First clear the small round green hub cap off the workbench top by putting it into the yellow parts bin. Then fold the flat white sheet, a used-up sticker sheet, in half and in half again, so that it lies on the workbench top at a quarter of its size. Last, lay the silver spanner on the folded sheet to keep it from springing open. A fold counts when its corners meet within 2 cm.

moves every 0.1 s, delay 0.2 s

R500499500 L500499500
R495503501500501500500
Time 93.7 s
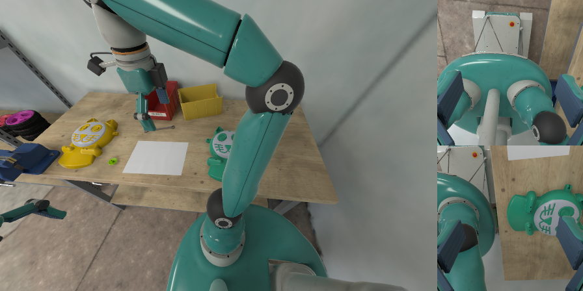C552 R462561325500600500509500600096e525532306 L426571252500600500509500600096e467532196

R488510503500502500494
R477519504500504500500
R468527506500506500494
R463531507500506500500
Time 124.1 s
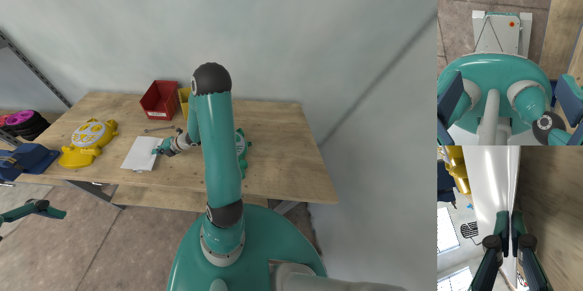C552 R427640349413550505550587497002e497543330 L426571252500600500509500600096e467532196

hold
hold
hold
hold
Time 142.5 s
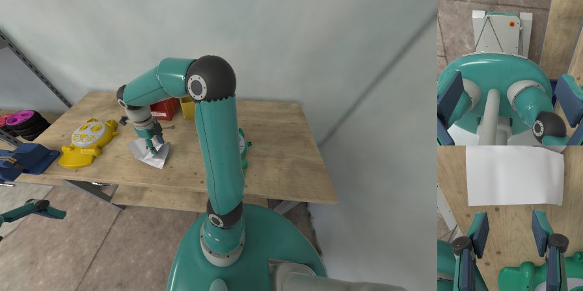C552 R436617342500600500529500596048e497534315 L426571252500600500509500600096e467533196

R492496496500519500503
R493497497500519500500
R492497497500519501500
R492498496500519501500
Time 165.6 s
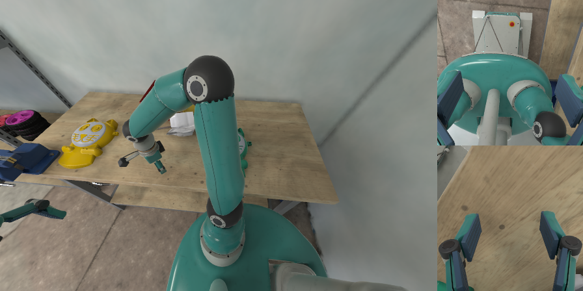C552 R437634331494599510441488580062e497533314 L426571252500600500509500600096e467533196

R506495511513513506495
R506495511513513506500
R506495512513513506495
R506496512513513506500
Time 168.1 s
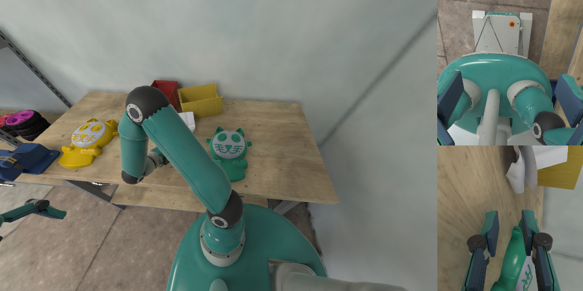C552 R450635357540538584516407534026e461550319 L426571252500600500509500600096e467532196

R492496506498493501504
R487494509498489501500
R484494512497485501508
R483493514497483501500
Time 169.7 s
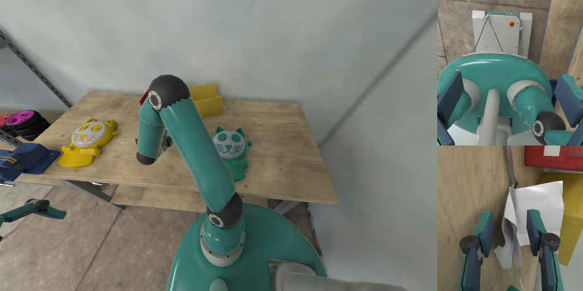C552 R437636377502546589501411546037e473547325 L426571252500600500509500600096e467532196

R500499501
hold
R500499500500500500474
hold
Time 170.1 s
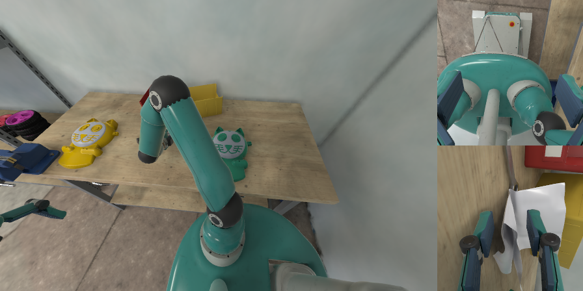C552 R437637379502546589501411546037e472548326 L426571252500600500509500600096e467532196

hold
hold
hold
hold
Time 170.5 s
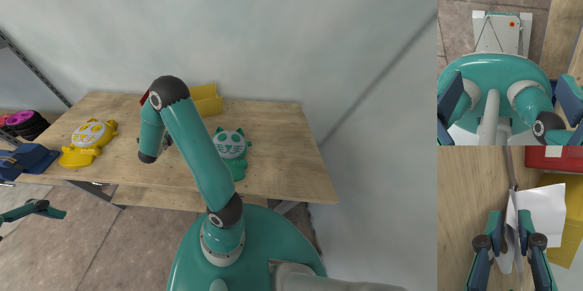C552 R437637379502546589501411546011e472548326 L426571252500600500509500600096e467532196

hold
hold
hold
hold
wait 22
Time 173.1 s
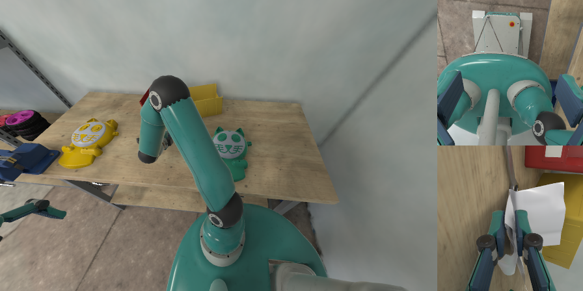C552 R437637379502546589501411546011e472548326 L426571252500600500509500600096e467532196

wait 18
R501499500500500500495
R501499500500500500495
R500499499500500500495
hold
hold
hold
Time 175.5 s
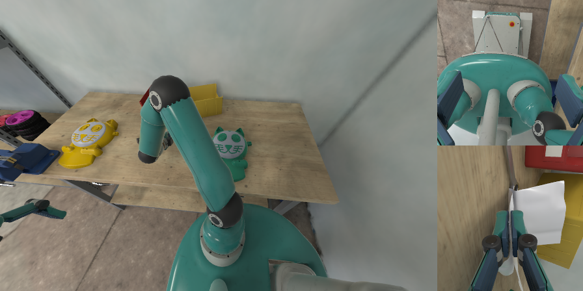C552 R437637379502546589501411546002e472548326 L426571252500600500509500600096e467532196

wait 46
R497496495497500500500
R494492489493500501500
R490489482488501501500
R487487477485502500500
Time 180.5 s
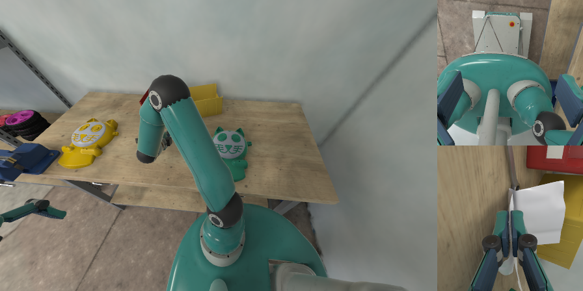C552 R436636377502549587501413549002e473547326 L426571252500600500509500600096e467532196

R486488478484502501500
R488490482483502501500
R489491485483503501500
R489491486483503502500
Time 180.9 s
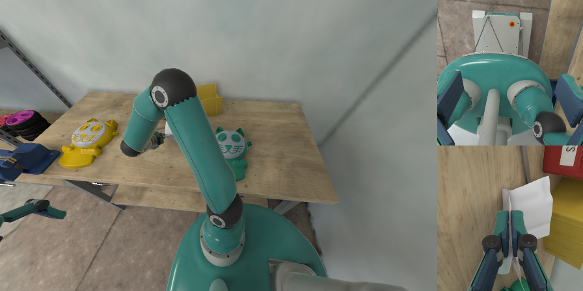C552 R430631367504569572504427569002e479541319 L426571252500600500509500600096e467533196

R490491486483502502500
R490492486483502501500
R490493487483503502500
R490493488483503502500
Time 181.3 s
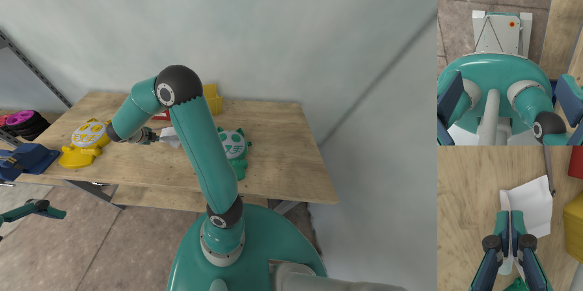C552 R426628362505583555507445583002e481539318 L426571252500600500509500600096e467533196

R491494488483503502500
R492495488483502502500
R493497490483502502500
R493497492483502503500
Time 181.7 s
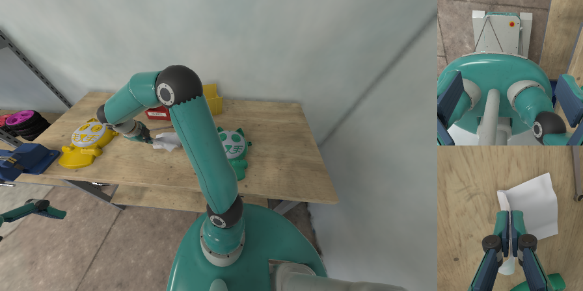C552 R421625356504596529513471595002e481540319 L426571252500600500509500600096e467532196

R493498493483502503500
R494499493483501503500
R496500495486500502500
R497500497490500501527
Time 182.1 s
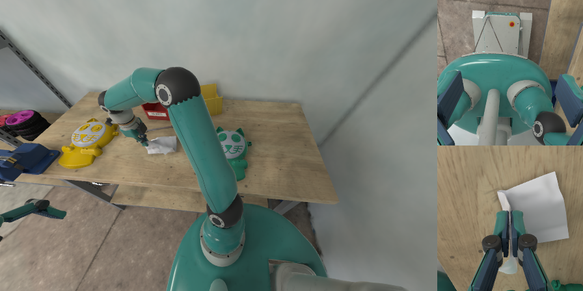C552 R418625352501600504516496599002e479542322 L426571252500600500509500600096e467532196

R498499499495500501500
hold
R501499500
hold
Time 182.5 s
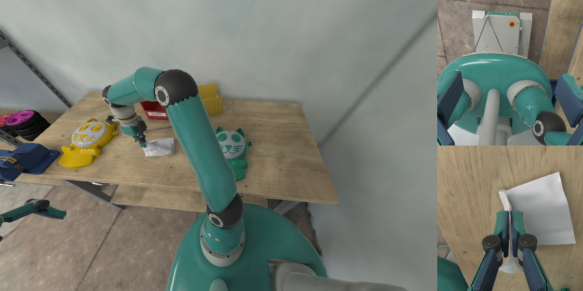C552 R417625351499600495516505599004e478544324 L426571252500600500509500600096e467532196

hold
hold
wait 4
R500492500501502500503
R501485500502503500510
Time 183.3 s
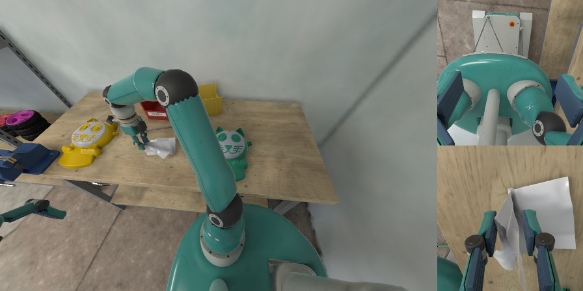C552 R417625352499600495516505599029e478544324 L426571252500600500509500600096e467532196

R504477499503504499500
R510474497504505499510
R525480494
R540489493
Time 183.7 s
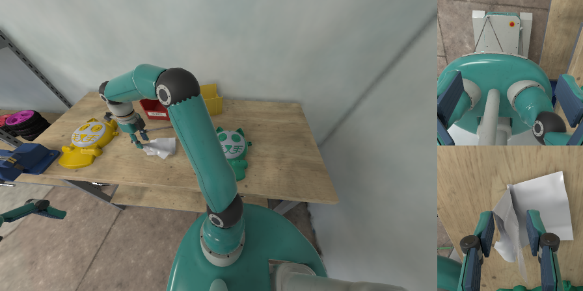C552 R418620351500600497520503598039e480542322 L426571252500600500509500600096e467533196

R547494492
R548495491500501500505
R548496491
R546496492
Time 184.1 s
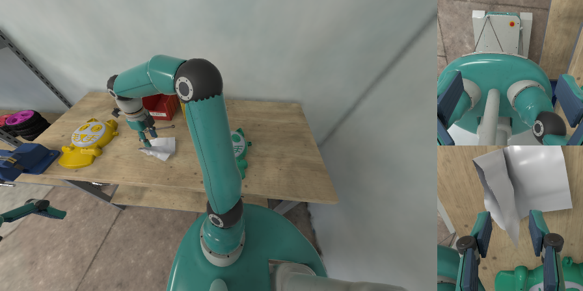C552 R432614349499600500522500597042e494535317 L426571252500600500509500600096e467533196

R538496493
R527497495
R514498497
hold
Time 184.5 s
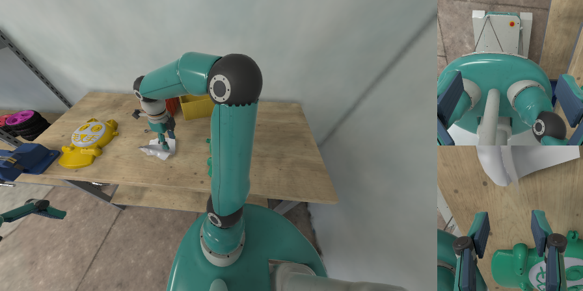C552 R451613345499600500523500597047e509531308 L426571252500600500509500600096e467533196

hold
hold
R494498509500498500500
R486498518500495501497
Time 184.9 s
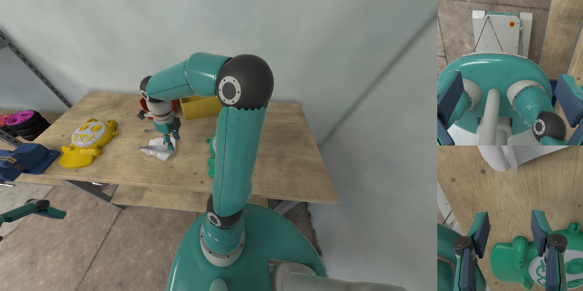C552 R455613344500600500523500597047e512530306 L426571252500600500509500600096e467532196

R478498527500493501500
R472497534500492501496
R470496537500491502500
R470497537500491502500
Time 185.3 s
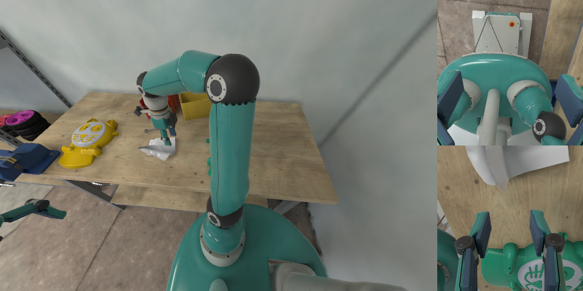C552 R449612351499600500517500599044e505532311 L426571252500600500509500600096e467532196

R470497537501491503500
R469499537501490503496
R468504535501491502500
R468510533501491502500
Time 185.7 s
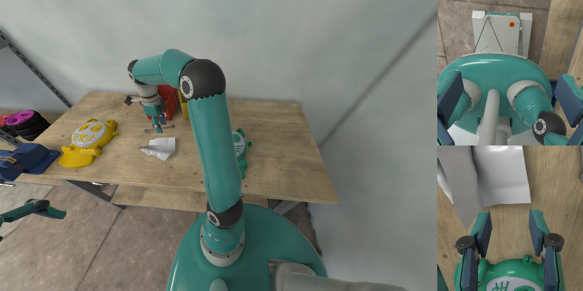C552 R436611368496600499503501600042e492538322 L426571252500600500509500600096e467532196

R468517529501492502500
R469523525501493502500
R471527522500493502500
R475528520500494502500
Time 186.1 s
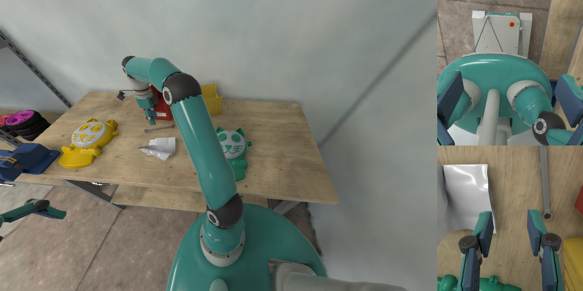C552 R422616382494600498490501599038e477551333 L426571252500600500509500600096e467532196

R481528516501497502500
R487526512
R492521508
R495515506
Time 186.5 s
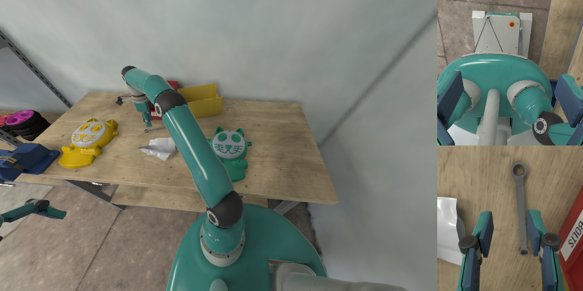C552 R410630391492600498481501598038e464570341 L426571252500600500509500600096e467532196

R498507503
R500501501
hold
hold
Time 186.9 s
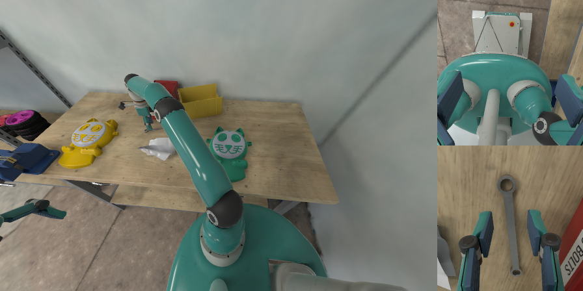C552 R408636393491600498481500598038e463573342 L426571252500600500509500600096e467532196

R501504500500498500497
R501509500500496500500
R501513501500496500500
R501514501500497500491
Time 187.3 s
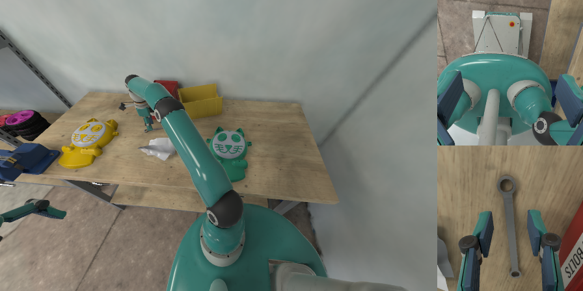C552 R408638393491600498478500598038e463574342 L426571252500600500509500600096e467533196

R501511500500498500500
R501506500
R501502500
hold
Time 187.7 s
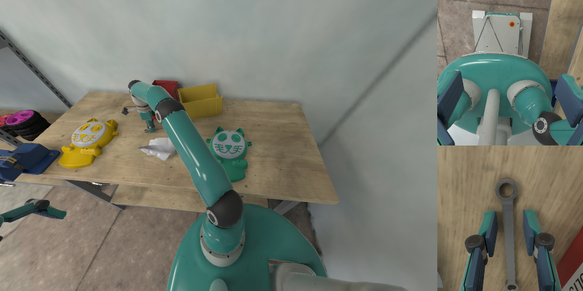C552 R409643394492600498475500597029e463575343 L426571252500600500509500600096e467532196

hold
R500500500500500500490
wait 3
R500501500500500500495
hold
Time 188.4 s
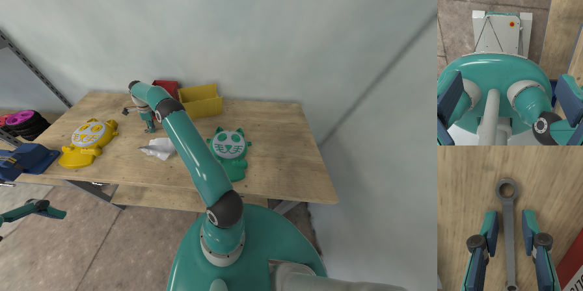C552 R409643394491600498475500597022e463575343 L426571252500600500509500600096e467532196

R500500500500500500491
hold
R500500500500500500495
hold
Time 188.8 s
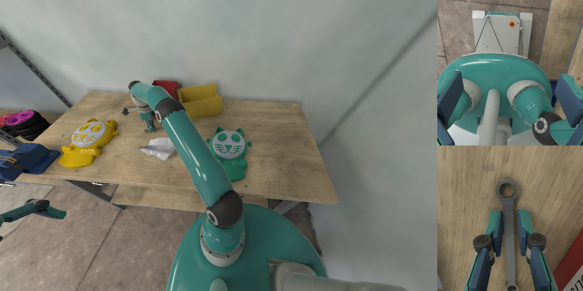C552 R409643394492600498475500597012e462575343 L426571252500600500509500600096e467532196

hold
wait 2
R500495500
R501489500
R501481499
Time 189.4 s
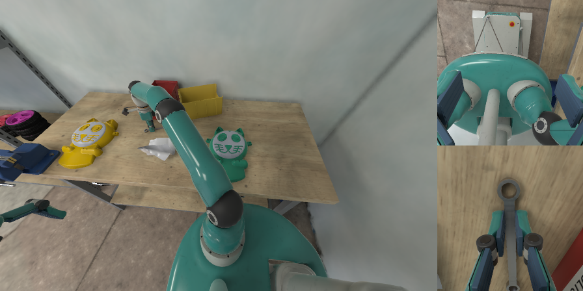C552 R409643394492600498475500597011e463575343 L426571252500600500509500600096e467532196

R502475497
R504468494
R506464491
R506468490
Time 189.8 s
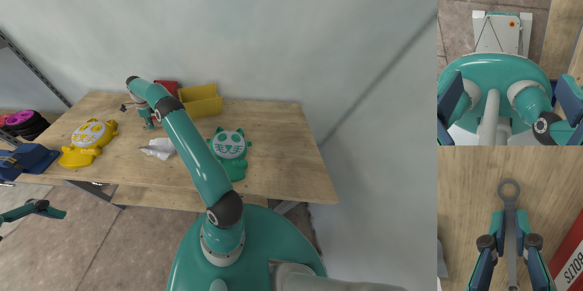C552 R409636393492600498475500597011e463572342 L426571252500600500509500600096e467532196

R505477493
R503488497
hold
hold
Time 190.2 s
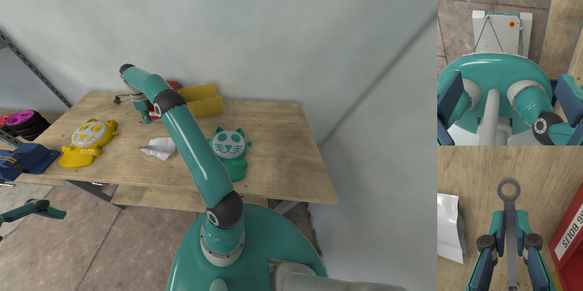C552 R411623389491600498475500597011e466565339 L426571252500600500509500600096e467533196

hold
R504493492500502500500
R508486483500504500500
R512478472500507500500
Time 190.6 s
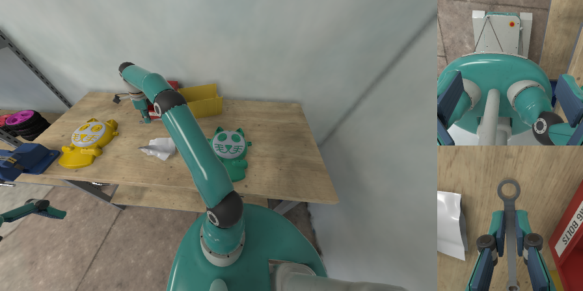C552 R412622388492600498477500597011e467563338 L426571252500600500509500600096e467532196

R514474464500509500500
R513476459500509501500
R511481456499508503500
R508486454499506504500
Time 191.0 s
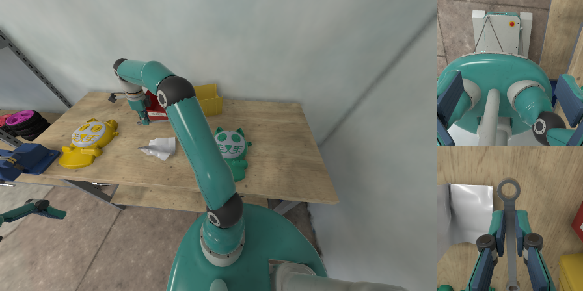C552 R416614376491600499487499599011e475551332 L426571252500600500509500600096e467533196

R506490453499505506500
R505492452499505507500
R504494452499505507500
R504500453499505508500
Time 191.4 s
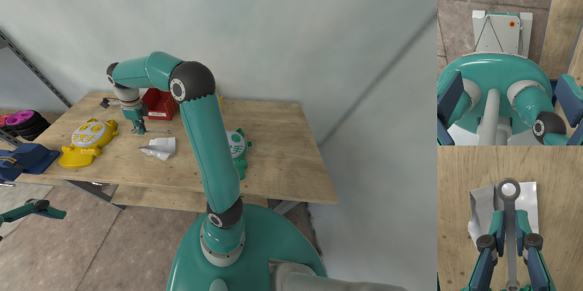C552 R419609356483599500496499600011e488538321 L426571252500600500509500600096e467533196

R505507456499505510500
R505517464499503513500
R505526474500500515500
R504530486500500513500
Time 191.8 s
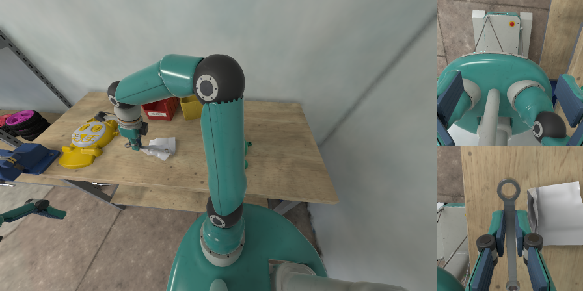C552 R421611336469595502504499600011e501532312 L426571252500600500509500600096e467533196

R503529495500500510500
R501523501500500506500
R501516504
R501507503500500501500
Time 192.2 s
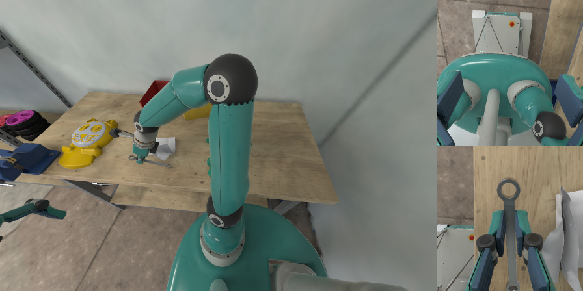C552 R423624330453588502504500600011e506531310 L426571252500600500509500600096e467533196

hold
hold
hold
R501498505
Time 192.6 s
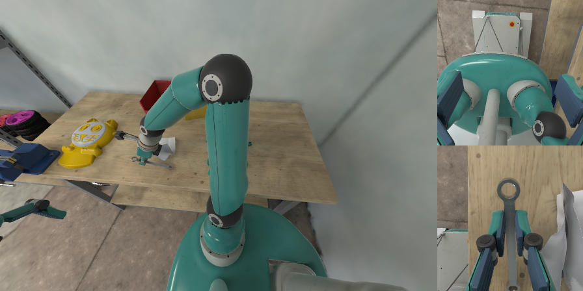C552 R423627331451587502504500600011e504532311 L426571252500600500509500600096e467532196

R502498512
R503498519
R504498523
R503496524500499500500
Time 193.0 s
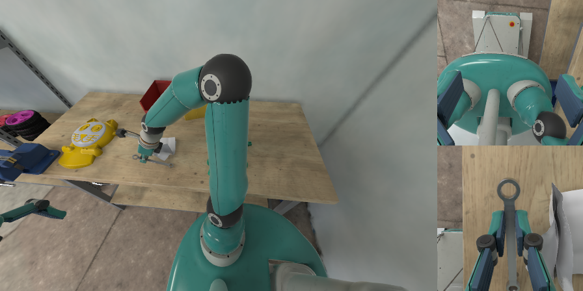C552 R423627335451587502504500600011e504532312 L426571252500600500509500600096e467532196

R502495523501499499500
R501497522501500497500
R499499522500501495500
R498502521500502493500
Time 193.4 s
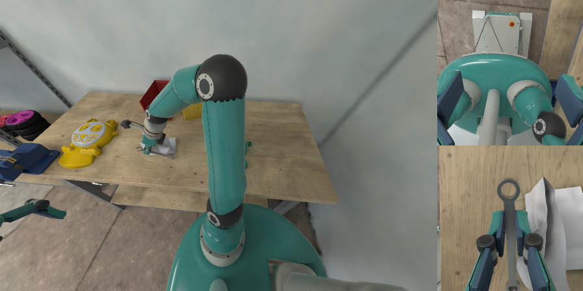C552 R424626345452588501503500600011e502533314 L426571252500600500509500600096e467532196

R499504521500503492500
R499507519499505490500
R499509516499506489500
R499508512500505491500
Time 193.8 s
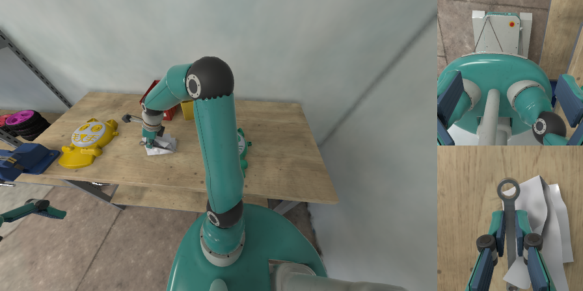C552 R423628354462593502506500600011e497535318 L426571252500600500509500600096e467532196

R499505509500503494500
R500501504500501497500
R501500501
hold
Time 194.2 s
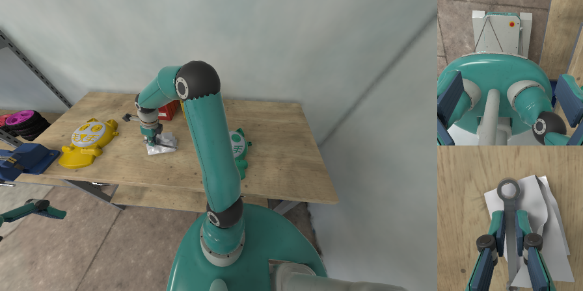C552 R423631359474597503513500599011e491539323 L426571252500600500509500600096e467532196

hold
R500501502500499497500
R499505504499498493500
R498510505499496488500
R498513507499495485500
